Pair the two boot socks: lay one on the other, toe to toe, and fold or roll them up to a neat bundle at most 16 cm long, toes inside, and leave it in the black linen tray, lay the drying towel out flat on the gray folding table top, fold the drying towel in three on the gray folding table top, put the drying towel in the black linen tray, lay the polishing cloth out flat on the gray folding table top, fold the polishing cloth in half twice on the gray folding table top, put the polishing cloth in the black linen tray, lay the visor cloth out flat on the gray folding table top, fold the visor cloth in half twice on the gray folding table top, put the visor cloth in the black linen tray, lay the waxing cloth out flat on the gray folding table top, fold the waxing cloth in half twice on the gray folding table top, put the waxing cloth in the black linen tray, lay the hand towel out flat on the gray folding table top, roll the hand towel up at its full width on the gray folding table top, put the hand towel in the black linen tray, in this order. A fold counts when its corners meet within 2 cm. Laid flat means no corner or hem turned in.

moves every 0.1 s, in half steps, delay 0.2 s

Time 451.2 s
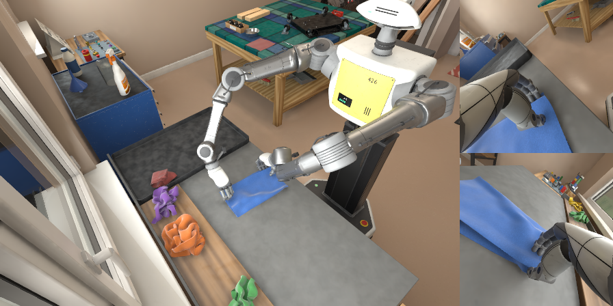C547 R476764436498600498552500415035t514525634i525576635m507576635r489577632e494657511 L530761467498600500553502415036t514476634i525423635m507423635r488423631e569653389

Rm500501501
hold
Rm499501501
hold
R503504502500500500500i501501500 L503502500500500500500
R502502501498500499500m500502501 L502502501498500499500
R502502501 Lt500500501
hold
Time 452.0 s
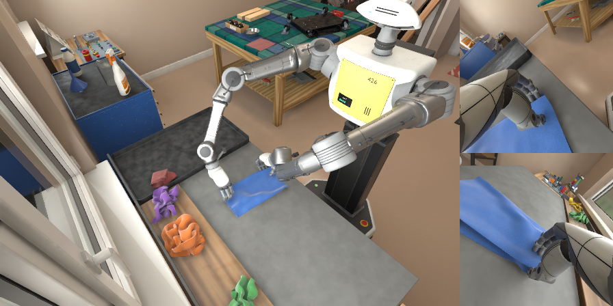C547 R476764436498600498552499415035t514525634i525577635m506576635r489577632e494657512 L530761467498600500553501415035t514475634i525423635m507423635r488423631e569653389

L503502500500500500500
Lt500499500
R503504500
hold
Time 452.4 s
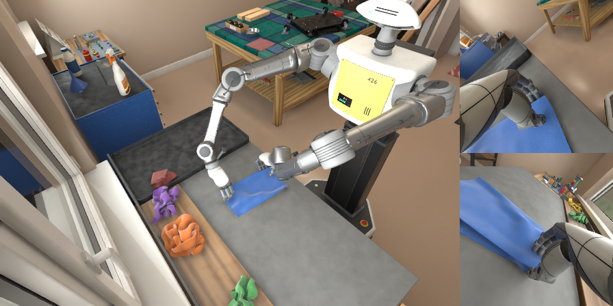C547 R476764437499600497552498415035t514525634i525577635m506577635r489577632e494657512 L530761467498600499553500415036t514475635i525423635m507423635r488423631e568652391

hold
R503502502500500500500
R503504502498500499500i499500500 L501502498501500498500
R502504501497500498500 L503502500498500499500
L503502500498500499500
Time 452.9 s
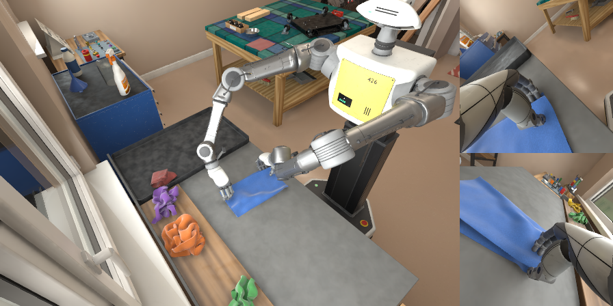C547 R476764437499600496552498415035t514525634i525577635m506577635r489577632e494658512 L530761467499600499553500415035t514475635i525423635m507423635r488423631e568651391

hold
R503502500 Li500500501
Ri501500500
Lt500500499
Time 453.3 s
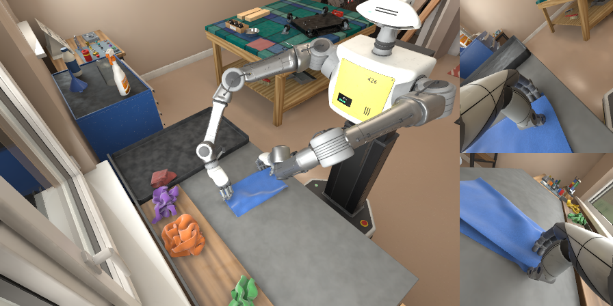C547 R476764437500600495553496415035t514525634i524577635m506577635r489577632e494659513 L530761467500600498553498415035t514475635i525423635m507423635r488423631e568651392

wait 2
Rt500499501m500502500
hold
L503504500502500501500
L503504500503500502500t500500501
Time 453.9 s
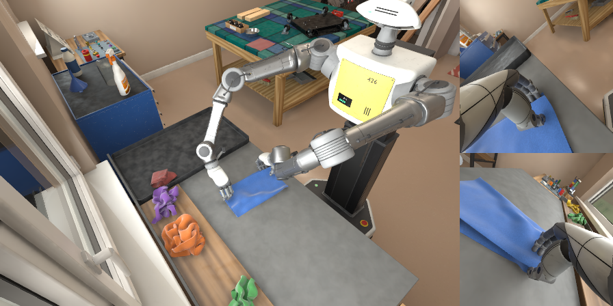C547 R476764437500600495552496415035t514525634i525577635m506577635r489577632e494659513 L530761467500600498553499415035t514475634i525424636m507423635r488423631e568651391

hold
L501502498i500499500
Rm500500501
hold
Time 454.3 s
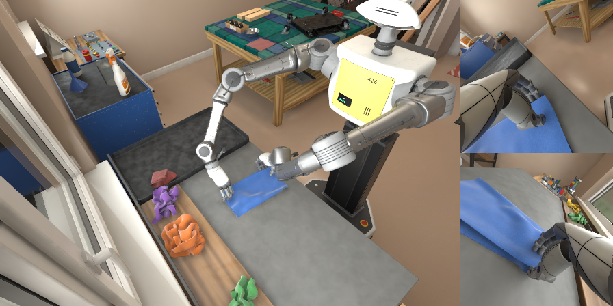C547 R476764437500600495552496415036t514525635i525577635m506578635r489577632e494658513 L530761467499600500553501415035t514475634i525424636m507423635r488423631e569653390

Rt500498500
R504504501
Li500499499
Rm501501500
Rt500502500i500499500m500498500r500497500 Lt500498500i500502500m500501501r500501500
R500504503t501505500i500495500m500495500r500494500 Lt501494500i500503501m500504501r500504500
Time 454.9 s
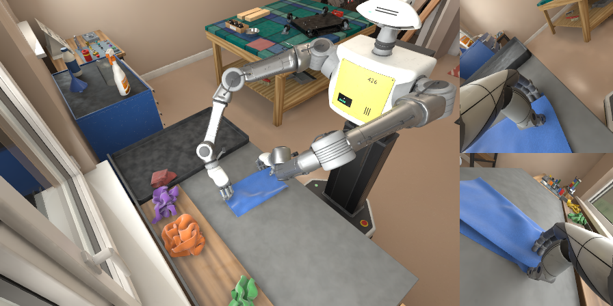C547 R476764436500600495552496415036t514525634i525577635m506577636r489577632e494658513 L530761467499600500553500415035t514475634i525423635m507423635r488423631e569652390

L500502503m500505500
R501504506t501505500i500495500m500495500r500494500 Lt501494500i500505500m500506500r500504500
R501504506t501505500i500495500m500495500r500494500 L499504504t501494500i500506500m500506500r500504500
R501502506t501505500i500495500m500495500r500494500 L499502504t501494500i500506500m500505500r500504500
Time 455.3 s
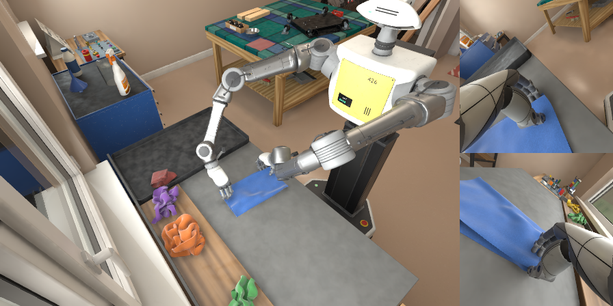C547 R475764437500600495552496415029t515528634i525573635m506573635r489571632e494659513 L530761467499600499553500415029t515472635i525426636m507427636r488426631e569652391

R501504506t501505500i500495500m500495500r500494500 L498502506t500498500i500506500m500506500r500504500
R500504507t501506500i500495500m500495500r500494500 Lt500499499i500506500m500506500r500504500
Rt501506500i499494500m500494500r500494500 L499502504i500506500m500506500r500504500
R501504506t501506500i499494500m500499500r500494500 L499502504i500507499m500506499r500504500
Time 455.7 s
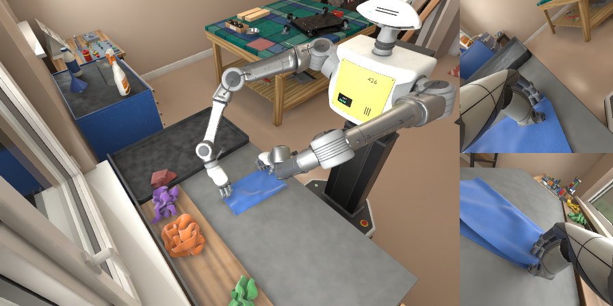C547 R475764438500600495553496415020t515532635i525568636m507569636r489564632e494659514 L529761468499600499553500415022t515472635i525433636m507434636r488431631e568652392

R501504506t501507499i500493499r500494499 L499502504i500507499m500507499r500504500
R500504507t501507499i500493499r500494499 L499502504i500507500m500506500r500504500
R500504507t501507499i500492499r500494500 L499502504m500506500r500505500
R500502507t501505500 L499502504i500506499m500506499r500505500
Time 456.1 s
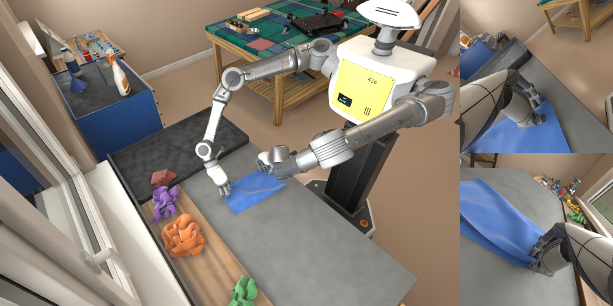C547 R475764438500600495552496415011t516538635i525563636m507567635r489556631e494658514 L529761469499600500553500415016t515473635i525440636m507441636r488436631e568652392

Rt501505500i499498499 L498502503t501494499i500503499m500502499r500505500
R501504506t501505500 L498502503t501490498i499504498m500502498r500507500
R499504504t501507500 L499502504t502485497i498506498m499502498r500507500
R498504506t501507500 L499502504t501486497
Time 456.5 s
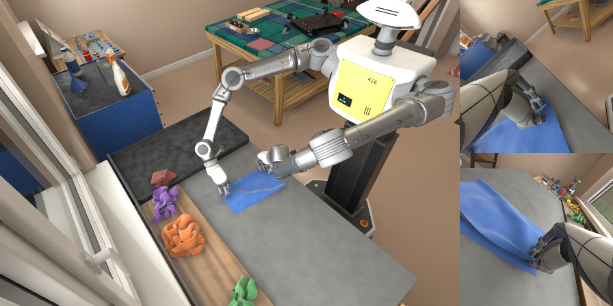C547 R474764439500600495552496415006t517542635i526561636m507568635r489551632e494658515 L528761470499600499553500415011t515473635i525446635m507445635r488442631e568652393

Rt501505498i499495498m500498499r500506500 L498502503t501488498
R499504504t501510496i499491497m500495498r500505500 Lt501489498m500504499
Rt502513495i498488497m500493498 Lt501489498
Rt502514495 Lt501488497i499505498
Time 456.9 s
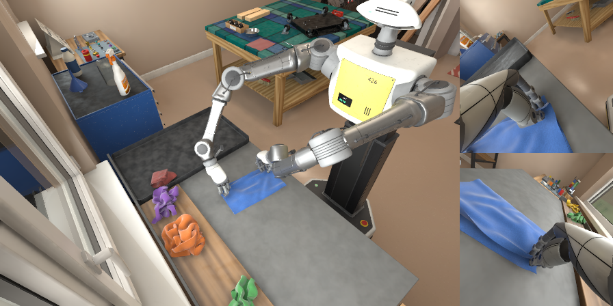C547 R474764440500600495552496415005t517544636i525563636m507569636r489554632e494658515 L527761471499600500553500415006t515468634i524448635m506445635r488448631e567653394

Rt502514495 Lt501488497m500505498
Rt502514495 Lt501488497
Rt502520493i498487495m499495499 Lt502483495i498508497m500506497
Rt503525490i497485494m499494498 Lt502477493i498511496m499508497
Rt503525490i497484494 Lt502477492i498511495
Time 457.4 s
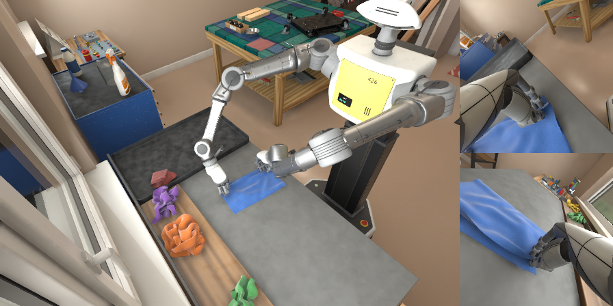C547 R474764440500600495552496415003t517544635i525561637m507566635r489556632e494659515 L527761471499600500553500415005t516468634i524448635m507446636r488448631e567653394

Rt503525490 Lt502477493i497511495m499508496
Rt503525490 Lt502477493i496511495m500509496
Rt503525490 Lt502478493
Rt503525490 Lt502478493
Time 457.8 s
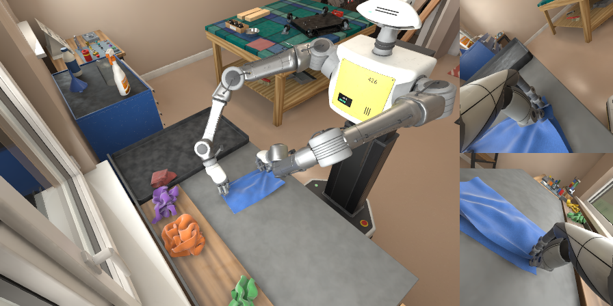C547 R473764440500600495552496415003t517544635i525561637m506565635r489556632e494659515 L527761471499600500553501415002t516465634i524448635m506446636r488448631e567652394

Rt503525490 Lt502478493
Rt503525490 Lt502478493m498509496
R502498501t503525490 L502502497t502478492i498513494
R503492500t503525490 L503496495t502478492
R503484500t503525490 L503486495t502478492
R506474499t503525490 L505476496t502478493
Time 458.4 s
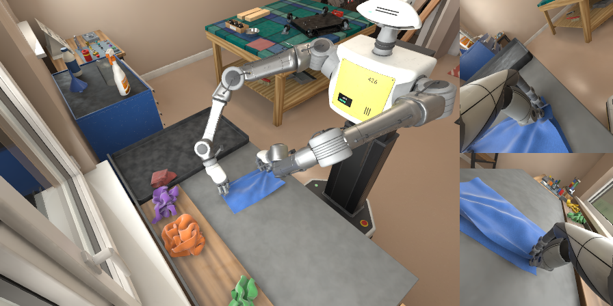C547 R474764440500600495552496415002t517544635i525561637m506565635r489556632e494658515 L527761471499600500553501415001t516465634i524448635m506446636r488448631e567652394

R507468497t503525490 L507470497t502479493i495511495
R508468496t503525490 L507470497t502479493
R505474496t503525490r500499500 L507476497t502479493
R504482498t503525490 L504484498t502479493
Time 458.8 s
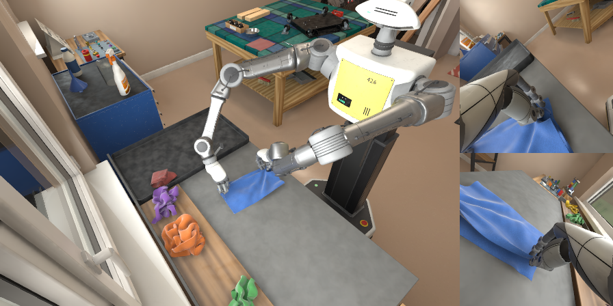C547 R474760440500600495552496415002t517545635i525561637m506566635r489556632e493654517 L528757470499600500553501415000t516463634i527449635m506447636r488448631e567648393

R504490498t503525490 L503490500t502479493
Rt503525489m500493497 L503496500t502479493
Rt503525489 Lt502479492
Rt503525489 Lt502479492
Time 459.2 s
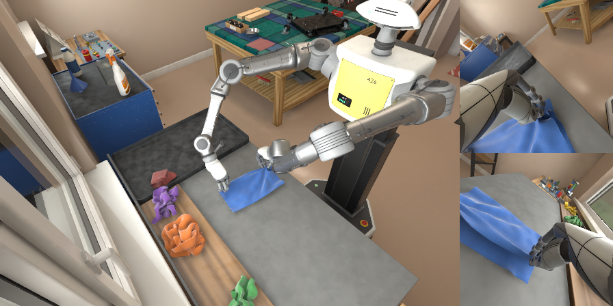C547 R474756439500600495552496415002t517545635i525561637m506566635r489555632e492651517 L528753470499600500553501415000t516463634i527448635m506447637r488448631e567644392

Rt503525490 Lt502479492
Rt503525490 Lt502479492
Rt503525490 Lt502479492
Rt503525490 L503498500t502479492
Rt503525489 Lt502479492
Rt503525489 Lt502479492
R504496498t503525489 Lt502479492
Rt503524490 Lt502479492
R503498500t503524490 Lt502479492
Rt503524490 Lt502479492
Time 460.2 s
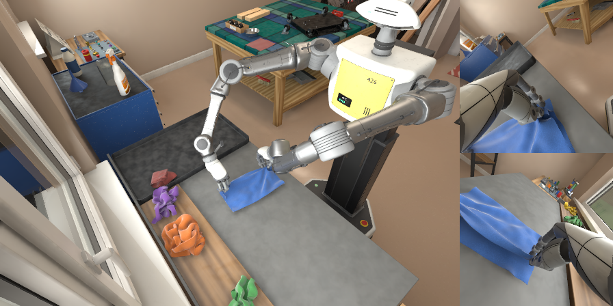C547 R474756439500600495552496415002t518545635i526561637m506566635r489555632e492651517 L528753470499600500553501415000t516462634i527448635m506447637r488448631e567644392

Rt503524490 Lt502479492
Rt503524490 Lt502479492
Rt503524490 Lt502479492
Rt503524490 Lt502479492
Rt503524490 Lt502479492
Rt503524490 Lt502479492
Rt503524490 Lt502479492
Rt503524490 Lt502479492
Rt503524490 Lt502479492
Rt503524490 Lt502479492
Rt503524490 Lt502479492
Rt503524490 Lt502479492
Rt503524490 Lt502479492
Rt503524490 Lt502479492
Rt503524490 Lt502479492
Rt503524490 Lt502479492
Rt503524490 Lt502479492
Rt503524490 Lt502479492
Rt503524490 Lt502479492
Rt503524490 Lt502479492
Rt503524490 Lt502479492
Rt503524490 Lt502479492
Rt503524490 Lt502479492
R505492496t503524490 L504492498t502479492
R507486493502500501500t503524490 L506486495t502479492
R510476490t503524490 L510476490t502479492
R510470485503500502500t503524490 L512470484502500501500t502479492
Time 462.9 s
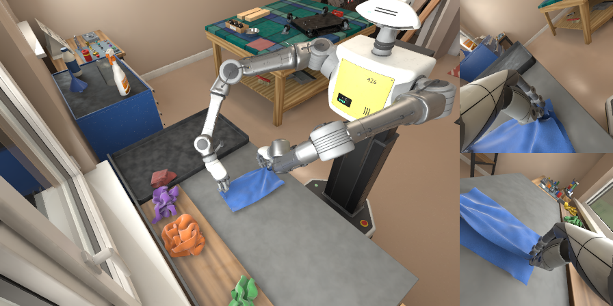C547 R475755439500600495552496415002t518545635i526561637m506566635r489555632e492651517 L528752469499600500553501415000t516462634i527448635m506447637r488448631e567644392

R511468481t503524490 L513466482t502479492
R514468480503500502500t503524490 L513466482t502479492
R513468482t503524490 L513468485t502479492
R513466482502500501500t503524490 L512468484t502479492
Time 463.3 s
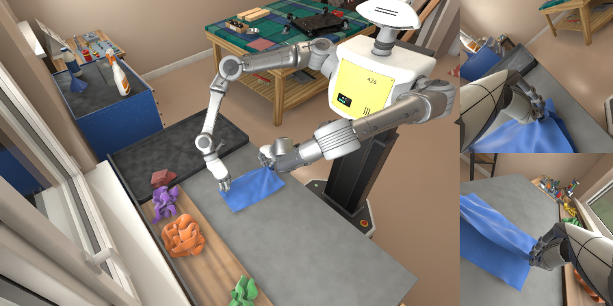C547 R476750436499600497552498415002t518545635i526561637m506566635r489555632e492646515 L530747466498600501553501415000t516462634i527448635m506447637r488448631e569639388

R514466480503500500500t503524490 L513470482t502479492
R512470479t503524490 L511468481t502479492
R512470479t503524490 L514470480502500501500t502479492
R514470480t503524490 L515470479t502479492
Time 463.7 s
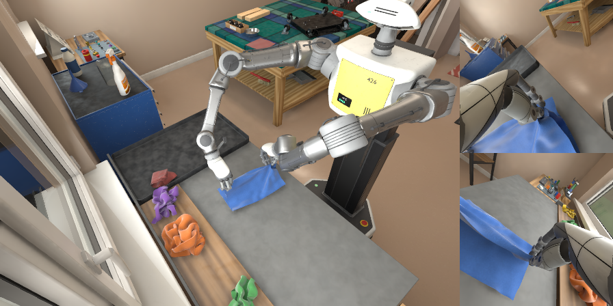C547 R478743432498600499552500415002t518545635i526561637m506566635r489555632e492640513 L533740463498600501553501415000t516462634i527448635m506447637r488448631e571632385

R514468480t503524490 L514470480t502479492
R513468482t503524490 L514470480t502479492
R513466482t503524490 L513470482t502479492
R513468482t503524490 L512468484t502479492
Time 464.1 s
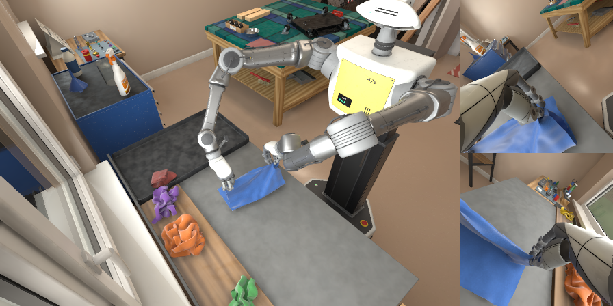C547 R481737427498600499552500415002t518545635i526561637m506566635r489555632e492635510 L535734458497600501553502415000t516462634i527448635m506447637r488448631e574627380

R512466484t503524490 L512466484t502479492
R510466485t503524490 L513466485t502479492
R509464487t503524490 L514466488t502479492
R511466488t503524490 L511466488t502479492
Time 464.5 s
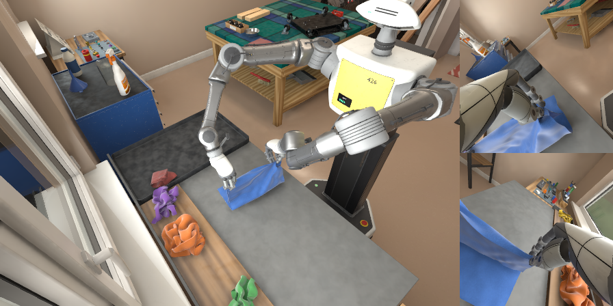C547 R483730424498600499552500415002t518545635i526561637m506566635r489555632e493630509 L537727455497600501553502415000t516462634i527448635m506447637r488448631e577621377

R509470491t503524490 L510472490t502479492
R507476493t503524490 L507478493t502479492
R505486496t503524490 L505486496t502479492
Rt503524490 Lt502479492
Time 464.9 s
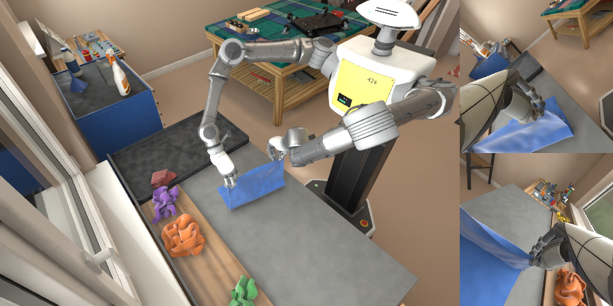C547 R484724422498600499552500415002t518545635i526561637m506566635r489555632e494626508 L539721453497600501553502415000t516462634i527448635m506448636r488448631e580615374

Rt503524490 Lt502479492
Rt503524490 Lt502479492
Rt503524490 L503498500t502479492
R503496500t503524490 Lt502479492
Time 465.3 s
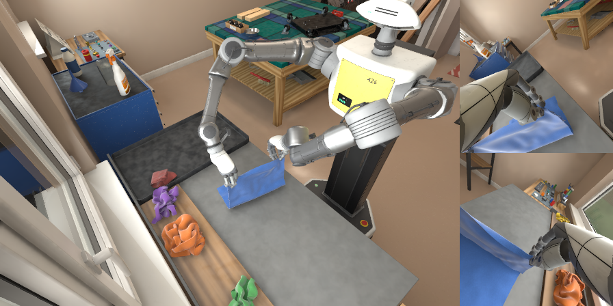C547 R484723421498600499552500415002t518545635i526561637m506566635r489555632e494625508 L539720452498600501553502415000t516462634i527448635m506448636r488448631e581613374

Rt503524490 Lt502479492
Rt503524490 Lt502479492
Rt503524490 Lt502479492
Rt503524490 Lt502479492
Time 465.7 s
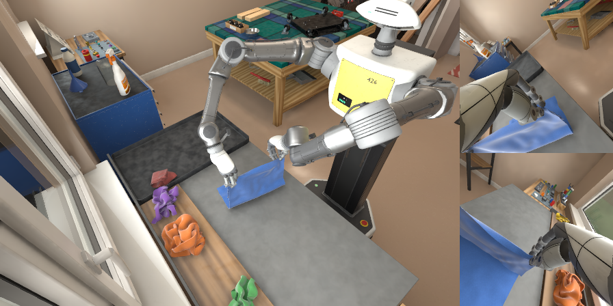C547 R484723421498600499552500415002t518545635i526561637m506566635r489555632e494624508 L539720452498600501553502415000t516462634i527448635m506448636r488448631e581613374

Rt503524490 Lt502479492
Rt503524490 Lt502479492
Rt503524490 Lt502479492
Rt503524490 Lt502479492
Rt503524490 Lt502479492
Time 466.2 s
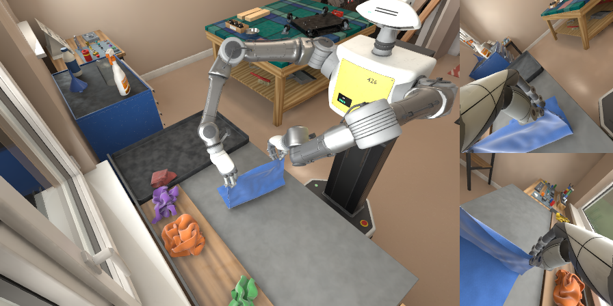C547 R484723421498600499552500415002t518545635i526561637m506566635r489555632e494624508 L539720452498600501553502415000t516462634i527448635m506448636r488448631e581613374

Rt503524490 Lt502479492
Rt503524490 Lt502479492
Rt503524490 Lt502479492
Rt503524490 Lt502479492
Rt503524490 Lt502479492
R505500496499502502500t503524490 L503500495500502500500t502479492
R507502490t503524490 L506502487t502479492
R508504486500504500500t503524490 L508504481500504500500t502479492
R508504481500506500500t503524490 L511504478500506500500t502479492
R511508481500506500500t503524490 L510506475500506500500t502479492
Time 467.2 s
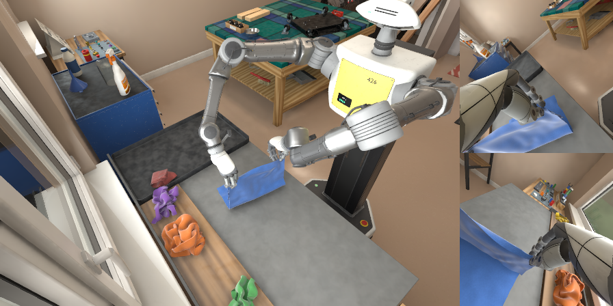C547 R485724420498600499551500414002t518545635i526561637m506566635r489555632e494625508 L539721451498600501552502415000t516462634i527448635m506448636r488448631e581614373

R511510481500506500500t503524490 L511508478500506500500t502479492
R510510482t503524490 L511510481500506500500t502479492
R509510484499504502500t503524490 L510510482t502479492
R510514485t503524490 L510512482t502479492
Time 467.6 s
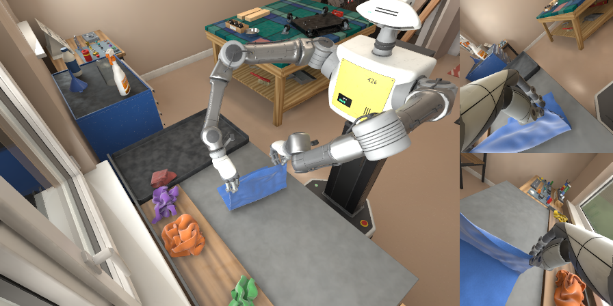C547 R486726416498600499547500412002t518545635i526561637m506566635r489555632e494626505 L541722446498600501548502412000t516462634i527448635m506448636r488448631e584617368

R510518485t503524490 L511514481t502479492
R509520487t503524490 L513516482t502479492
R508518489t503524490 L512518486t502479492
R506518495t503524490 L507518493498502499500t502479492
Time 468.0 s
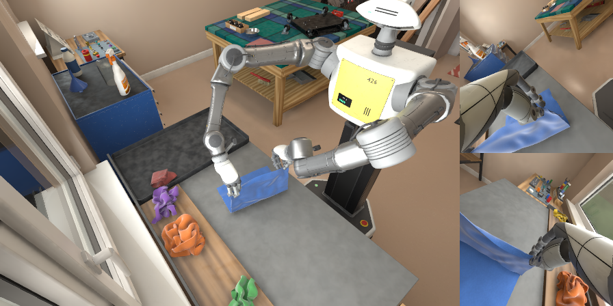C547 R488730413498600499546500411002t518545635i526561637m506566635r489555632e494629502 L543726442498600501547502412000t516462634i527448635m506448636r488448631e587620364

R503516502498500499500t503524490 L503516500t502479492
R498516513496500499500t503524490 L498516510496500499500t502479492
R495516518496500499500t503524490 L496516517494500498500t502479492
R493514520496500499500t503524490 L493514520494500498500t502479492
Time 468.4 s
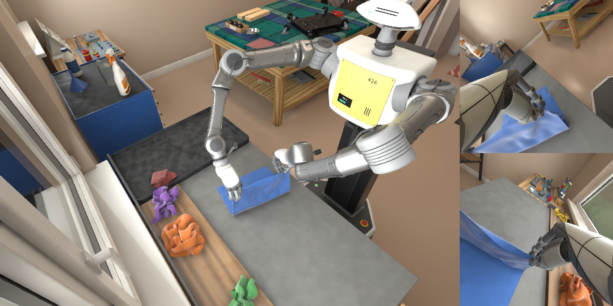C547 R488734412499600498546499411002t518545635i526561637m506566635r489555632e494633501 L544730441499600501546501411000t516462634i527448635m506448636r488448631e587623363

R493514517495500497500t503524490 L492514521496500499500t502479492
R493514517495500497500t503524490 L493514520496500499500t502479492
R495514518497500498500t503524490 L495516518496500499500t502479492
R496514517496500499500t503524490 L493514517496500499500t502479492
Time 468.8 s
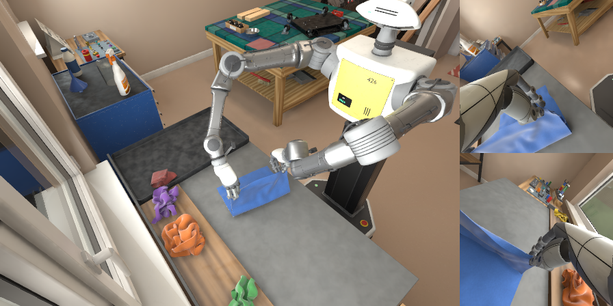C547 R486737416500600495546495411002t518545635i526561637m506566635r489555632e493637505 L542733445500600497546497411000t516462634i527448635m506448636r488448631e581623370

R496514517494500498500t503524490 L493514520495500497500t502479492
R495516518t503524490 L495512518495500497500t502479492
R493516520497500498500t503524490 L495512518496500499500t502479492
R496516517495500497500t503524490 L496514517496500499500t502479492
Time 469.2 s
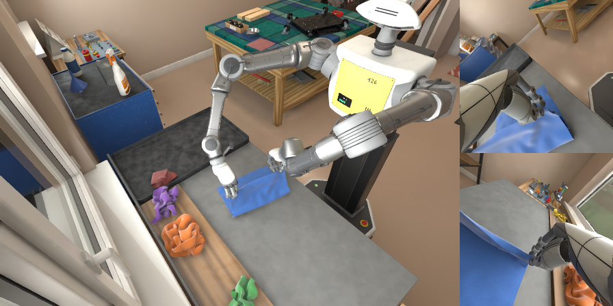C547 R485741419502600491546491412002t518545635i526561637m506566635r489555632e492642510 L540737449502600493546493412000t516462634i527448635m506448636r488448631e576623377

R497512515t503524490 L497514515496500499500t502479492
R498506510497502500500t503524490 L498506510t502479492
R500500503t503524490 Lt502479492
R504498501500500500500t503524490 Lt502479492
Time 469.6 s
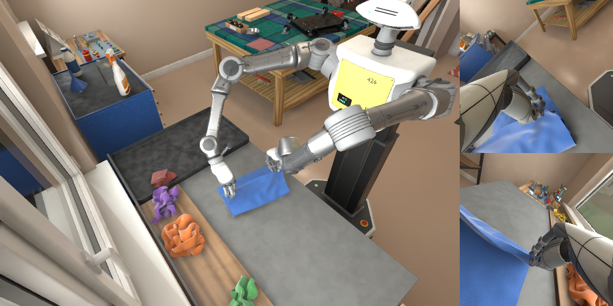C547 R483744423503599489546488412002t518545635i526561637m506566635r489555632e492647513 L538740452503599490546490412000t516462634i527448635m506448636r488448631e572624383

Rt503524490 L504498498t502479492
Rt503524490 Lt502479492
Rt503524490 Lt502479492
R500502503498500499500t503524490 L500502503498500499500t502479492
